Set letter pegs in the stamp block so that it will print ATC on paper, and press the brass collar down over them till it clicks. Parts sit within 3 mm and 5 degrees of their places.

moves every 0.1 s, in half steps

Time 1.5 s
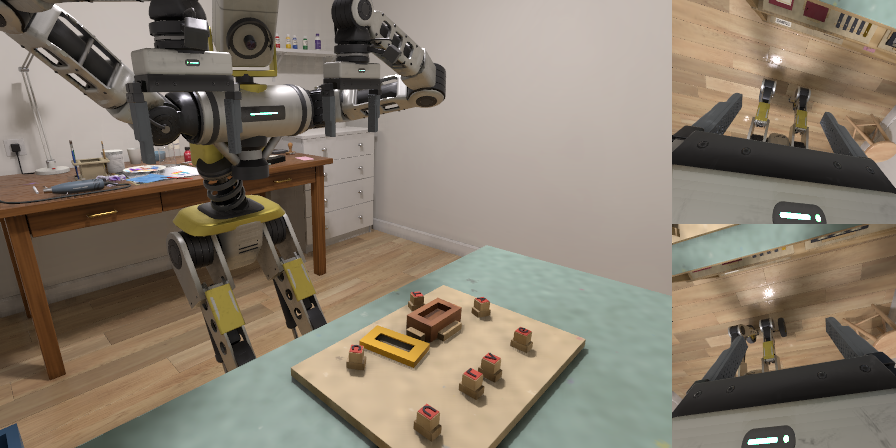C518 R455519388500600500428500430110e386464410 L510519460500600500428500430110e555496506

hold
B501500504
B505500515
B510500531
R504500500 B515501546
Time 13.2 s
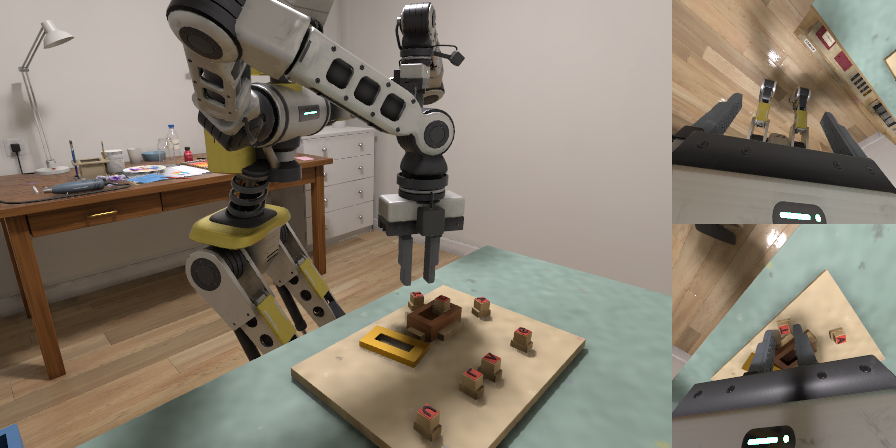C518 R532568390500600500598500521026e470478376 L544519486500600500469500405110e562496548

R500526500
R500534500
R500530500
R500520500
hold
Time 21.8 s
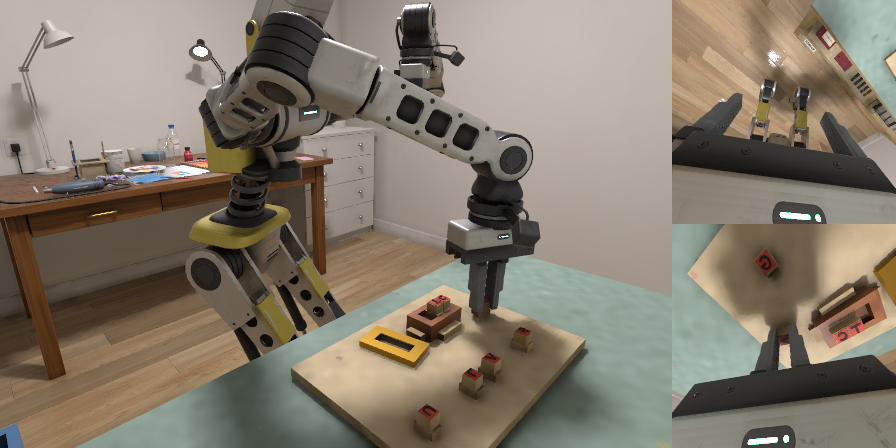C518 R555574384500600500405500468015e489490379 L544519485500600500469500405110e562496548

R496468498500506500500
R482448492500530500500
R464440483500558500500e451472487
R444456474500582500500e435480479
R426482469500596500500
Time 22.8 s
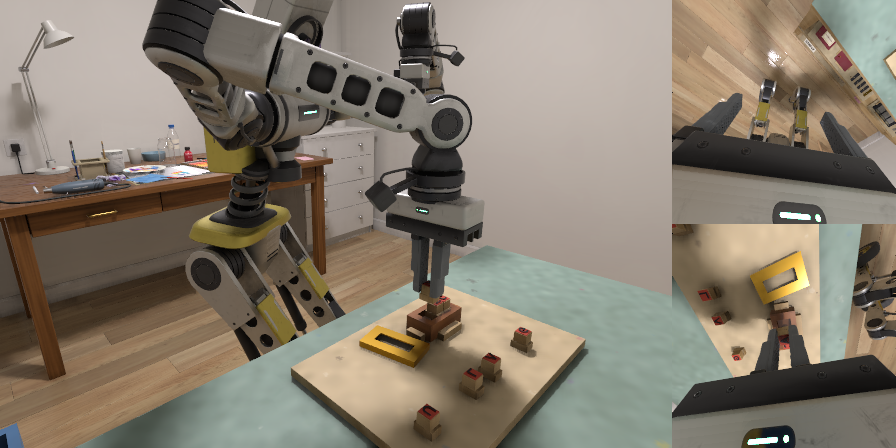C518 R532563373500600500430500571015e464485372 L544519485500600500469500405110e562496548

R496522498
R500522500
R503514499
R501506498
R500502500
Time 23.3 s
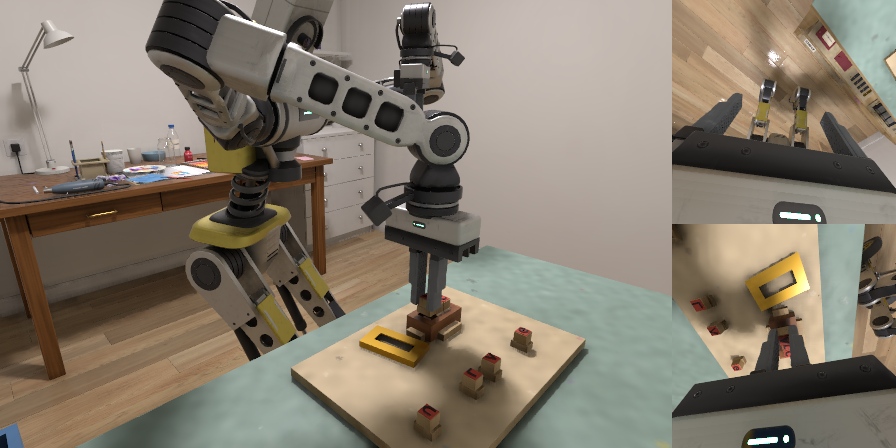C518 R532567373500600500432500573015e465486372 L544519485500600500469500405110e562496548

hold
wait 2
R502502501
R504504502500502500500
R504508502
R502510501
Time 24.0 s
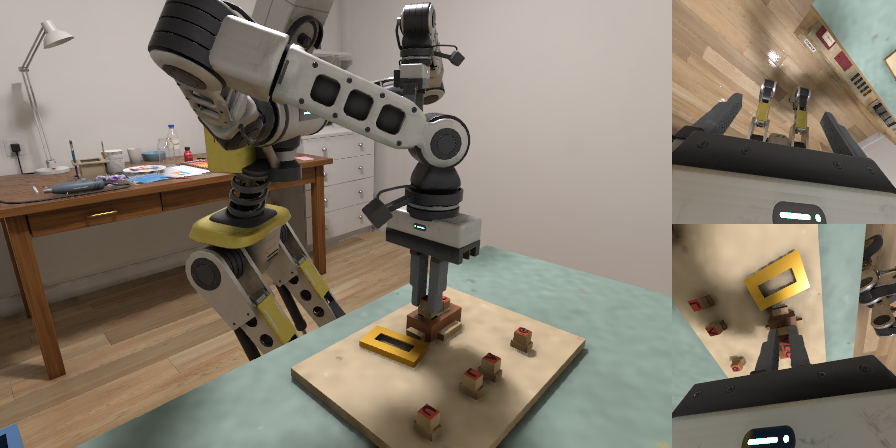C518 R532568374500600500432500574015e466486372 L544519485500600500469500405110e562496548

R500510500
R500510500
R500510500
R500508500
R500504500
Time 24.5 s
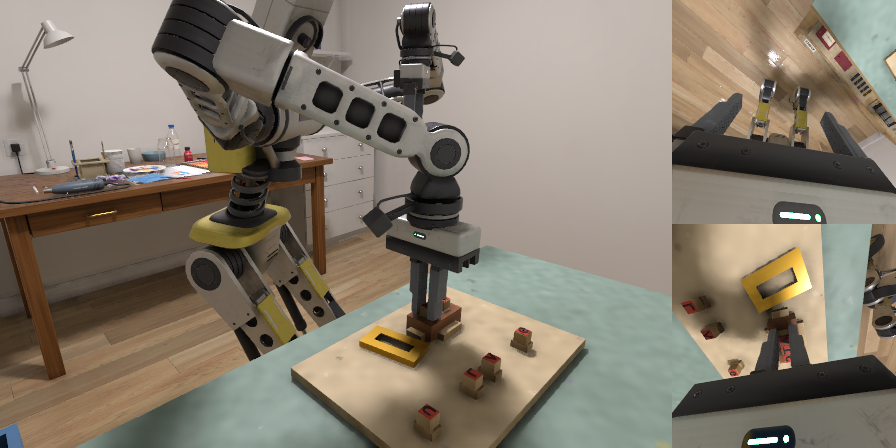C518 R532571373500600500432500573015e466486372 L544519485500600500469500405110e562496548

hold
hold
R500500500500500500514
R500500500500500500511
hold
hold
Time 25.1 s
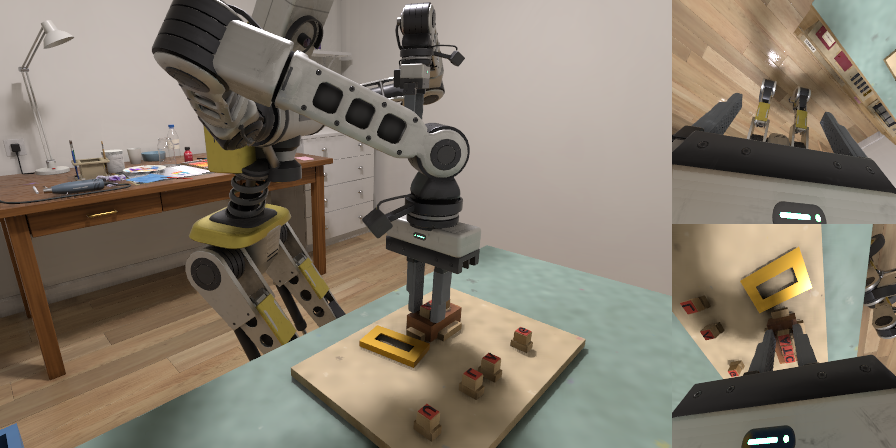C518 R532571373500600500432500573026e466486372 L544519485500600500469500405110e562496548

R500494500
R500486500
R497478497500498500540e486502498
R493474492500496500540
R479480484500490500540
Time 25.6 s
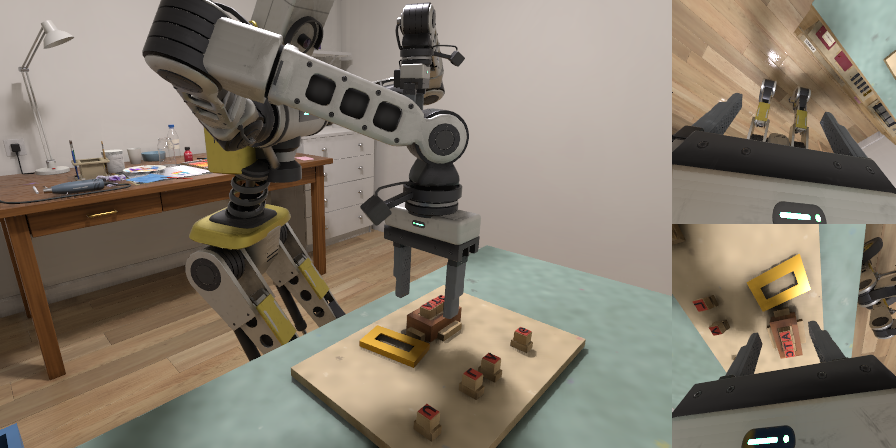C518 R531566372500600500430500572071e464486372 L544519485500600500469500405110e562496548

R462490472500480500523
R453504463500476500500
R455514464500476500500
R466520473500482500500
R482522485
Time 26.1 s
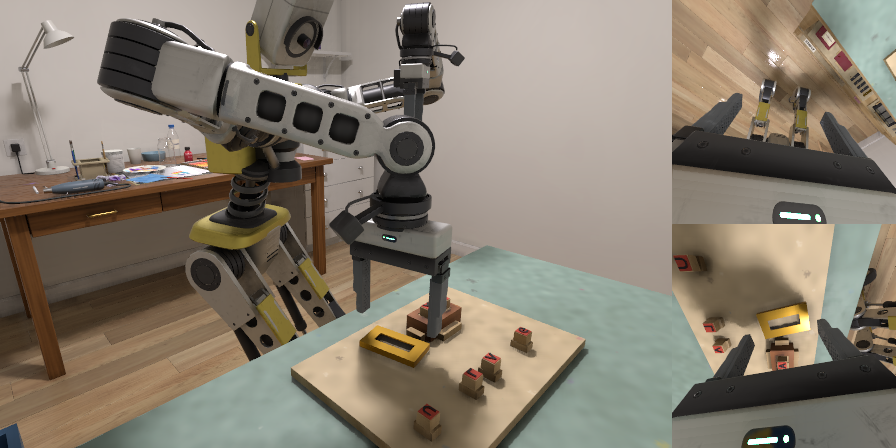C518 R520569364500600500418500558089e452492369 L544519485500600500469500405110e562496547

R495518496
hold
hold
hold
R502506501
R500514500
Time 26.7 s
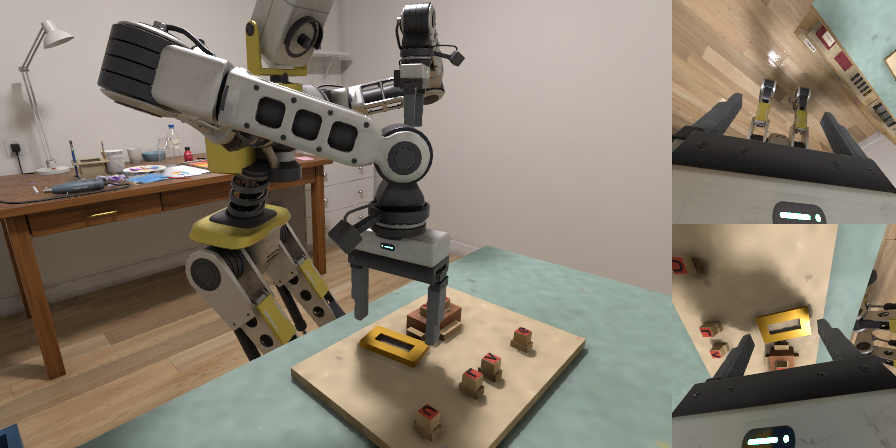C518 R520571364500600500418500558089e452493369 L544519485500600500469500405110e562496547

R500524500
R500532500
R500528500
R498518499
R500508500
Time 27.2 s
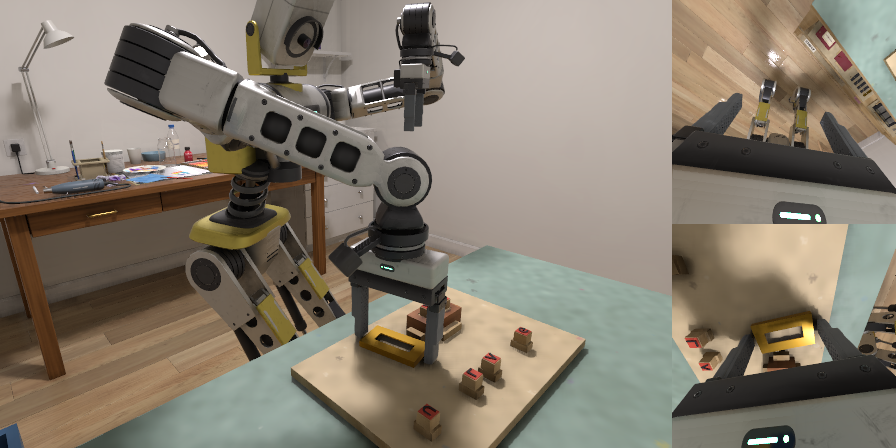C518 R520577364500600500418500558089e454494369 L544519485500600500469500405110e562496547

hold
hold
R500500500500500500476
hold
hold
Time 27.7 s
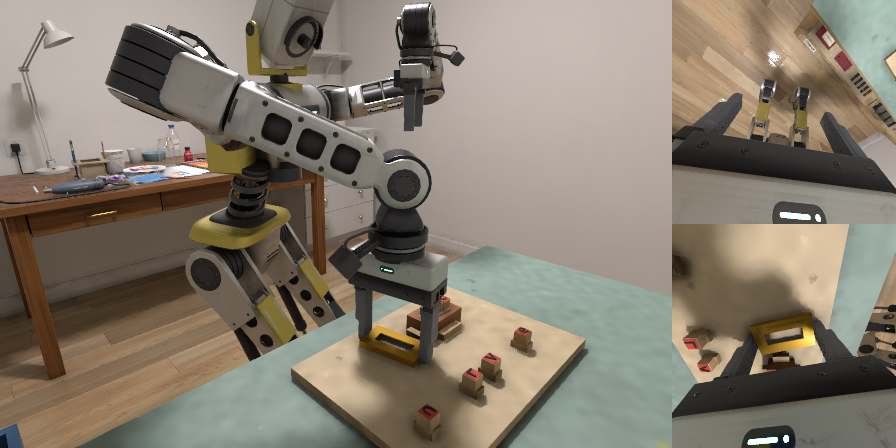C518 R520577364500600500418500558076e454494369 L544519485500600500469500405110e562496547

hold
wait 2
R500484500
R500468500500498500500
R501450503500490500500
R506442505500478500500
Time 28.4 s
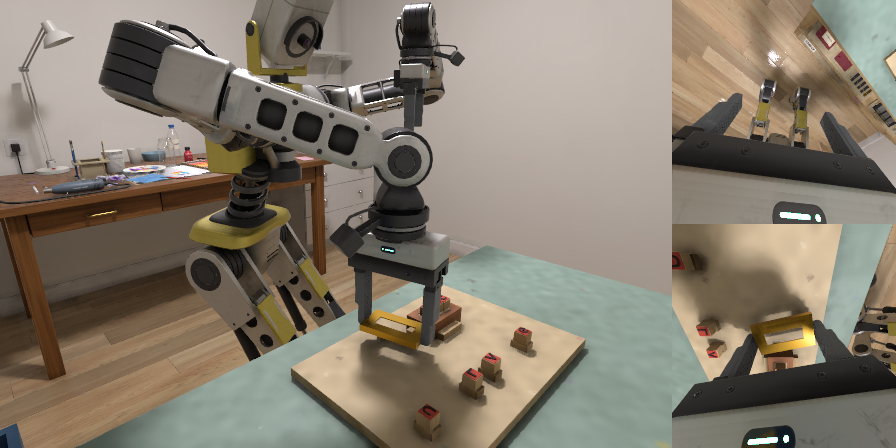C518 R521570364500600500415500553076e452493369 L544519485500600500469500405110e562496547

R518456515500450500500e505488502
R527480523502424501500e525488503
R539496531501408503500e544484505
R547500537500404500500
R548500539501402498500
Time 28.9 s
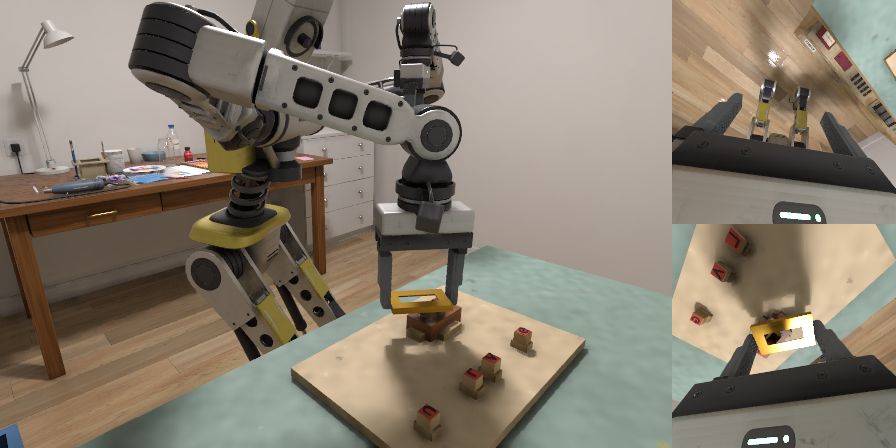C518 R530566372500600500402500481076e460489370 L544519485500600500469500405110e562496548

R543498535501404498500
R530498525500420500500
R518502515500440500500
R506508507500468500500
R502514501
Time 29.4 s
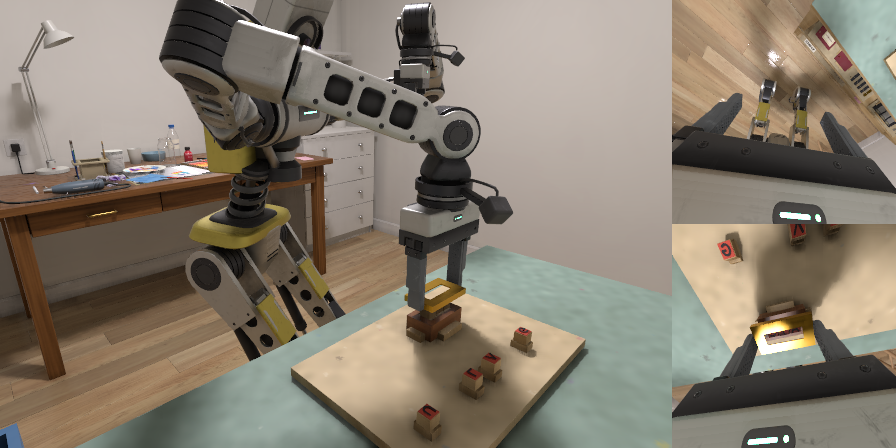C518 R536566377500600500426500432076e468487372 L544519485500600500469500405110e562496548

R500516500500498500500
R500512500
R500506500
hold
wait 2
R500502500
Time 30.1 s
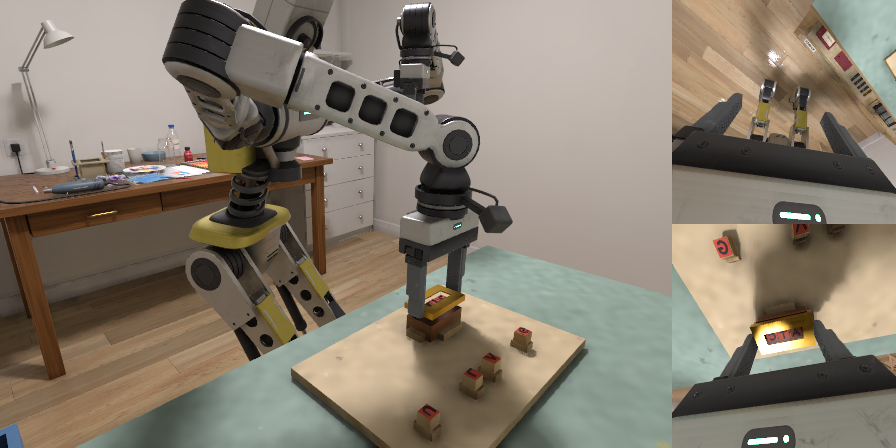C518 R536569377500600500427500432076e469488372 L544519485500600500469500405110e562496548

R502504501
R503506499
R501508498e503492503
R500510500e505492504
R500510500e504498502
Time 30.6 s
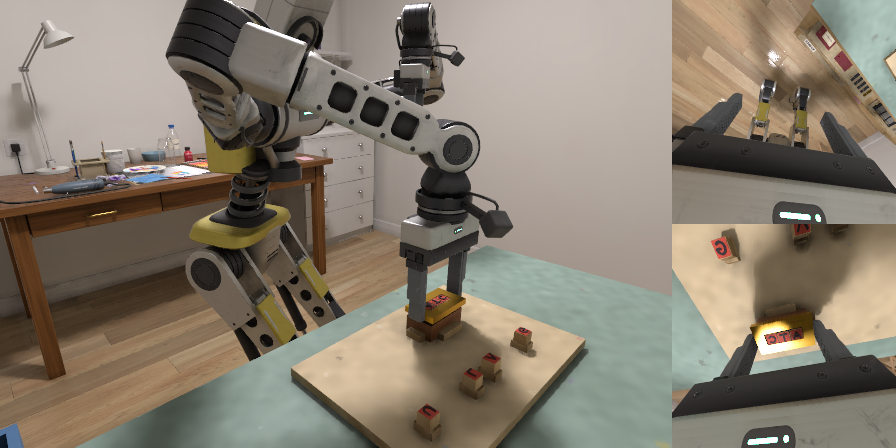C518 R536570377500600500427500432076e470487373 L544519486500600500469500405110e562496548

R500514500e503504499
R500516500e503504499
R501502498
hold
R500502500
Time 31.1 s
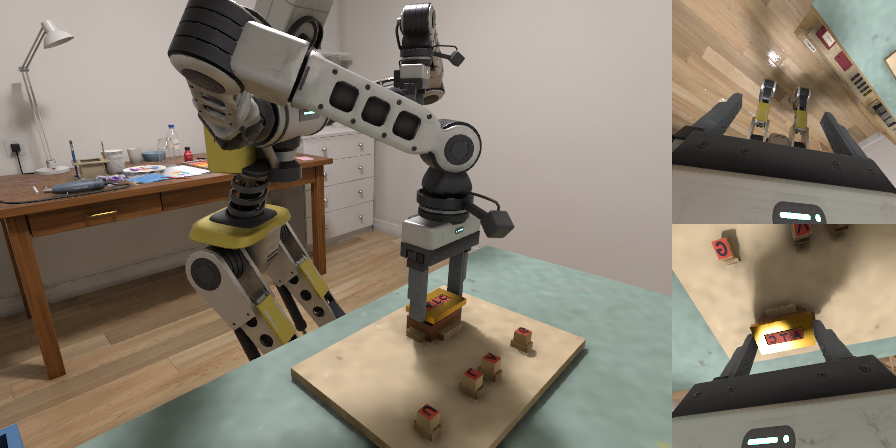C518 R536570377499600500427500432076e470487373 L544519485500600500469500405110e562496548

L500498500
hold
hold
hold
R497504501500502500500
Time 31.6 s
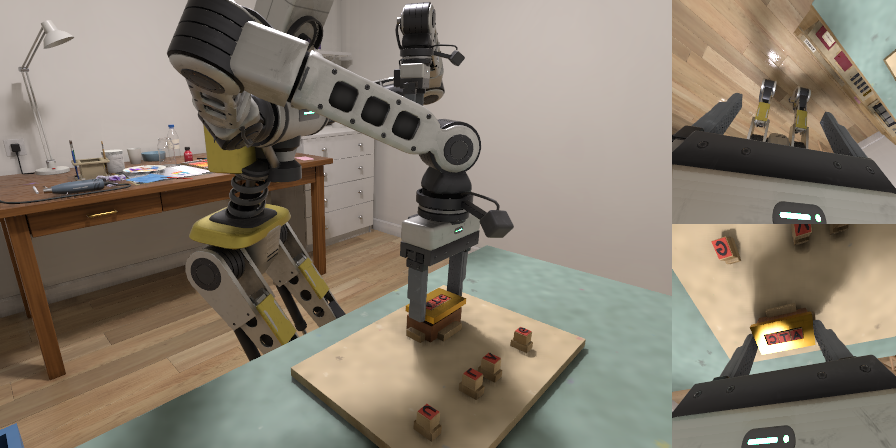C518 R536570377500600500427500432076e470487373 L544519486500600500469500405110e562496548

R497506501
R498510499
R498514499
R498518499
R498520499
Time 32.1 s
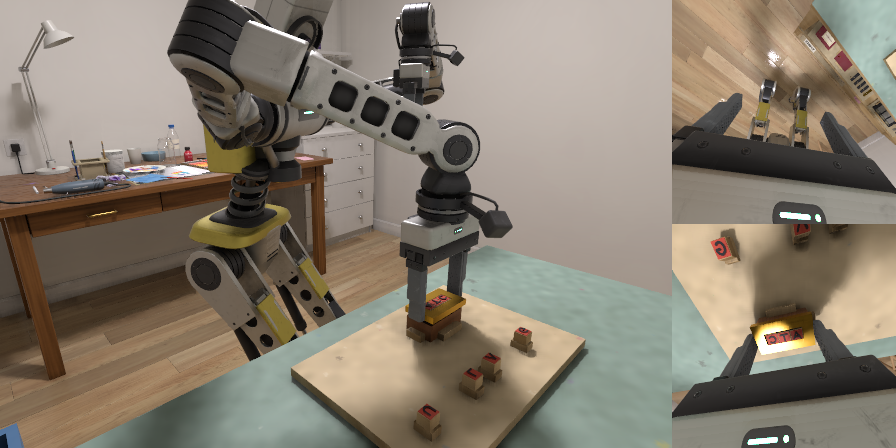C518 R536570377500600500426500432076e470487373 L544519486500600500469500405110e562496548

R501502498
R498502499
hold
hold
hold
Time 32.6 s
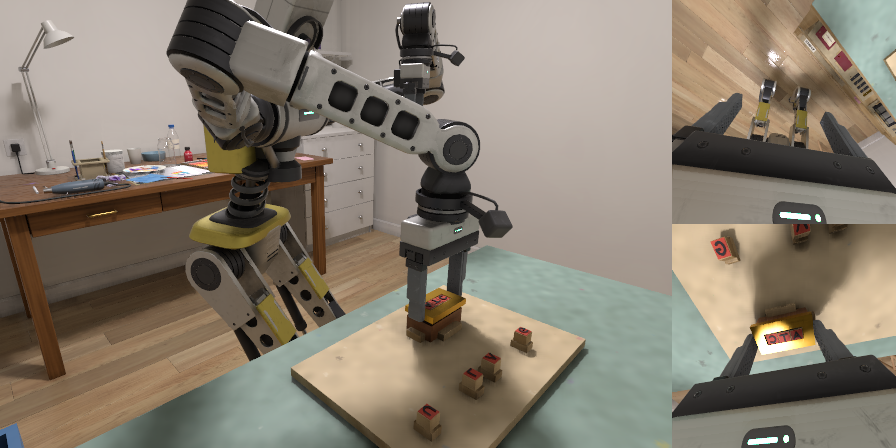C518 R536570377500600500426500433076e470487373 L544519486500600500469500405110e562496548

hold
hold
R498502499
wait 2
R497500501
R497502501
R500506500
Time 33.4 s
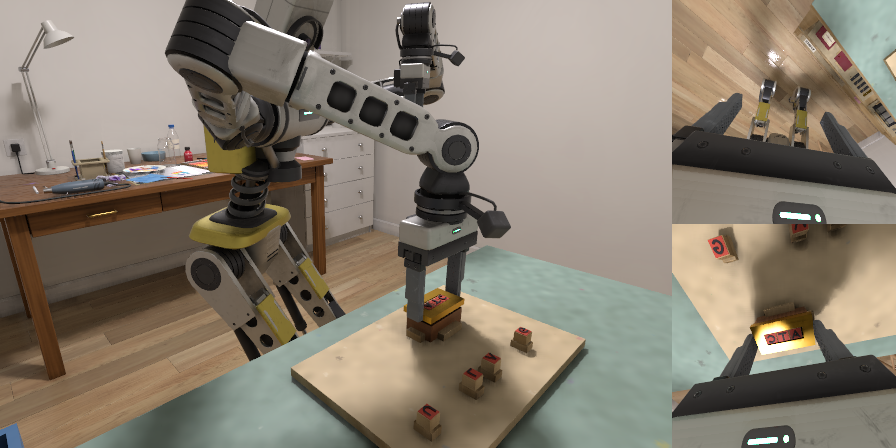C518 R535570377500600500426500433076e470487373 L544519485500600500469500405110e562496547

R500508500
R500508500
R500508500
R500508500
R500510500
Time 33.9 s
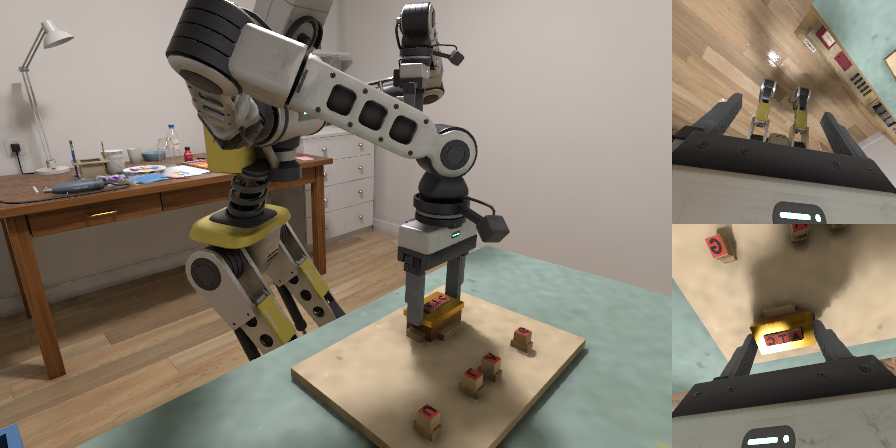C518 R536572377500600500426500433076e470487373 L544519486500600500469500405110e562496547

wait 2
R500508500
R500504500
R500502500
R502502501
R502504501500498500500
R502508501
R500510500
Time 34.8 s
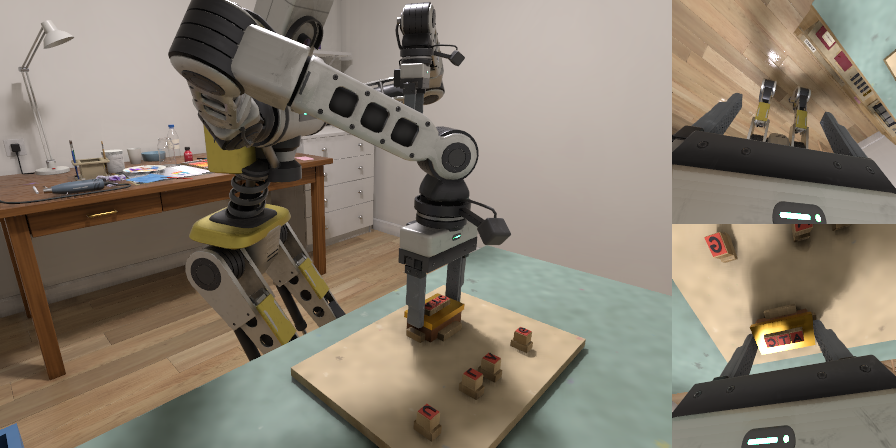C518 R536573377500600500427500432076e470487373 L544519485500600500469500405110e562496548

R501508498
R500506500
hold
hold
R500500500
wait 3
R500500500500500500514
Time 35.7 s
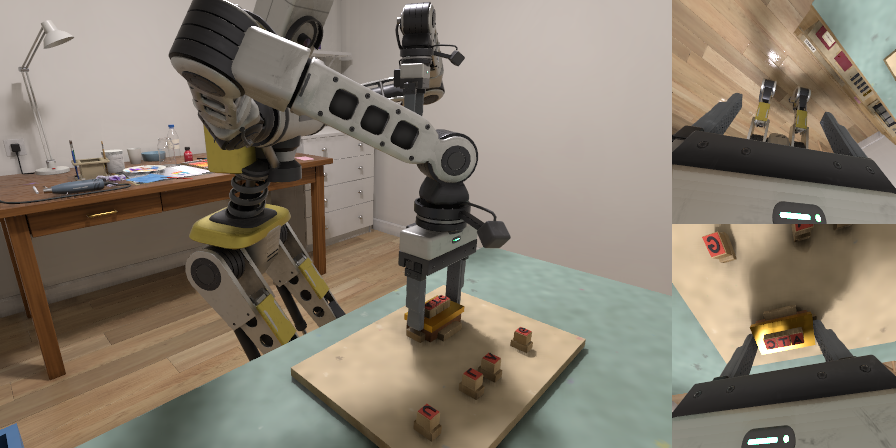C518 R536573377500600500427500432076e471488373 L544519485500600500469500405110e562496548

R500500500500500500512
hold
R499496502
R497488503
R492468507
